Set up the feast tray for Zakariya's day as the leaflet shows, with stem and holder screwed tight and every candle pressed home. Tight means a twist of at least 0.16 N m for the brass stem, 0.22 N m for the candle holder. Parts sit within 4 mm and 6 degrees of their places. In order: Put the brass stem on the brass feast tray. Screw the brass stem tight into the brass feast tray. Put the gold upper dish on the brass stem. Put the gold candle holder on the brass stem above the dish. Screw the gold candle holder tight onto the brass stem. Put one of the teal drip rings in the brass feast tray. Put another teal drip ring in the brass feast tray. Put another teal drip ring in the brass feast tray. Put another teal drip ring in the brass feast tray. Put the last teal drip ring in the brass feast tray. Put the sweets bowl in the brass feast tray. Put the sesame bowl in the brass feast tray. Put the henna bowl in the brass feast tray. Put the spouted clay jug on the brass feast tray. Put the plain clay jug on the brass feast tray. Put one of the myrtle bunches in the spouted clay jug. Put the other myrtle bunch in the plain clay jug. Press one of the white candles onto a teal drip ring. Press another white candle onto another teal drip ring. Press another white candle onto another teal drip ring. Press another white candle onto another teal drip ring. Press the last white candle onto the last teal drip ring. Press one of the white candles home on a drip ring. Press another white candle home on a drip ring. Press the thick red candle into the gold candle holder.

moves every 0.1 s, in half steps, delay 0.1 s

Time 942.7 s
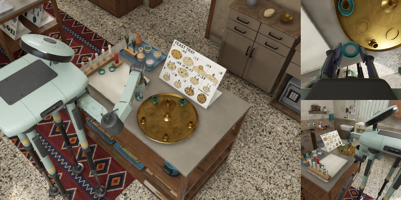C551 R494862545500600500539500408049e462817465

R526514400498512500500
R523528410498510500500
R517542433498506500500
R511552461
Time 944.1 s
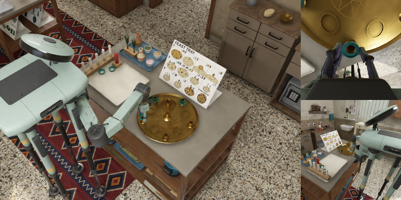C551 R500878521500600499531499405049e444825451

R500508500
R500512500
R500512500
R500512500
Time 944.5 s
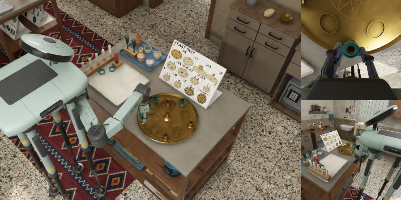C551 R500880521500600499531499405049e444826451

R500512500
R500510500
R500510500
R500512500
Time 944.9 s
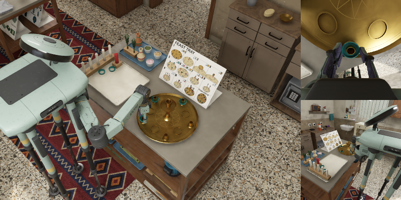C551 R500882521500600499531499405049e444827451

R500512500
R500512500
R500510500
R500510500
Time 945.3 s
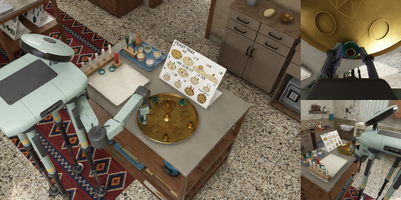C551 R500885521500600499531499405049e444828451

hold
R500500500
hold
hold
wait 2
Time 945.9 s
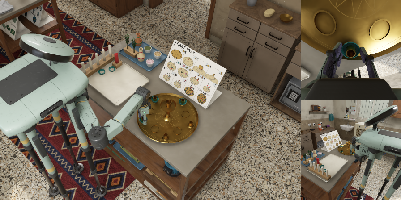C551 R500885521500600499531499405049e444829451

hold
R500500500500500500514
R500500500500500500510
hold
hold
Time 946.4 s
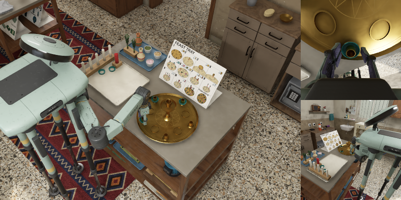C551 R500885521500600499531499405059e444829451

R500492500
R500476500502500500500
R498456506
R491444517500498500500
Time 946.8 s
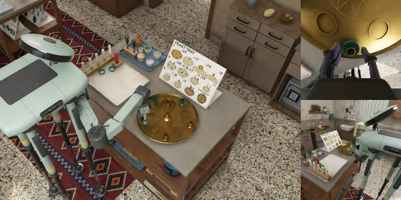C551 R500882522500600500531500405060e444828451

R481444535500494500500
R469452564500490500500
R459466583500488500500
R452478594500486500500
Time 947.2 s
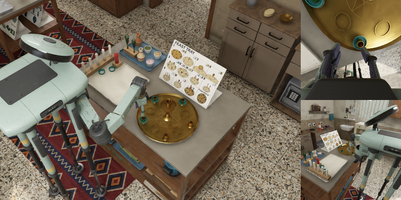C551 R495871532501600500536500407060e447821454

R450486594502486500500
R450490596502486500500
R452492596502486500500
R452494598502486498500
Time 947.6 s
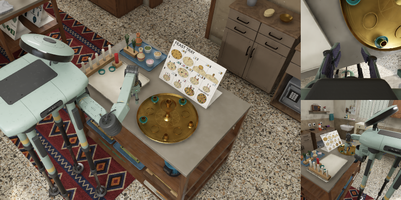C551 R484868552501600500545500411060e460816463

R452498596502486498500e560470573
R450498594504486498500
R450500594504486498500
R450500596502486498500
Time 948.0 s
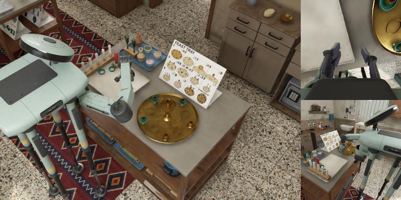C551 R474867572503600502554500416060e473810479

R452502598502486498500
R452502596504486498500
R452502596504486498500
R452504596504486500500e531498613
